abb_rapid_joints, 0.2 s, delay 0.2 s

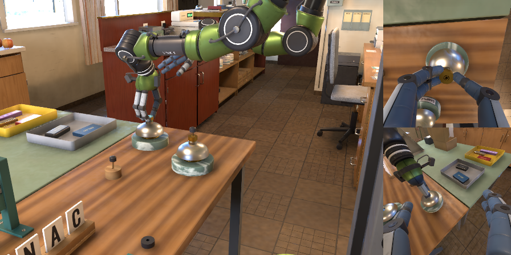R joints 14 8 91 69 -104 30, 591 -146 213, 61 58 -54, 65 -76 -7, 126, tips 0 -75 146, 12 74 147, -12 74 147. L joints -14 33 53 39 -88 83, 618 16 97, 1 1 -100, -32 -95 -2, 17, tips 0 18 144, 12 -15 145, -12 -17 145. Torso joints 742. Camera 216 1053 465, 23 -91 -35, -97 -24 0
T_ROB_R: MoveAbsJ [14.3,7.6,91.1,69.5,-103.6,29.7], vmax, fine, tool0;
T_ROB_R: g_MoveTo 126.1;
T_ROB_R: Set_thumb [0.0,-74.8,145.6];
T_ROB_R: Set_index [11.5,73.6,146.7];
T_ROB_R: Set_middle [-11.5,73.6,146.7];
T_ROB_L: MoveAbsJ [-14.2,32.5,52.7,38.9,-88.5,83.3], vmax, fine, tool0;
T_ROB_L: g_MoveTo 17.4;
T_ROB_L: Set_thumb [0.0,18.5,144.3];
T_ROB_L: Set_index [11.5,-15.2,145.3];
T_ROB_L: Set_middle [-11.5,-16.8,145.4];
Set_torso [741.9];

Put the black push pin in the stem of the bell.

T_ROB_R: MoveAbsJ [14.3,7.5,91.3,69.5,-103.6,29.7], vmax, fine, tool0;
T_ROB_L: MoveAbsJ [-13.9,33.7,51.0,39.3,-91.0,80.0], vmax, fine, tool0;
T_ROB_L: g_MoveTo 24.0;
T_ROB_L: Set_thumb [0.0,22.6,144.8];
T_ROB_L: Set_index [11.5,-18.2,145.3];
T_ROB_L: Set_middle [-11.5,-20.2,145.9];
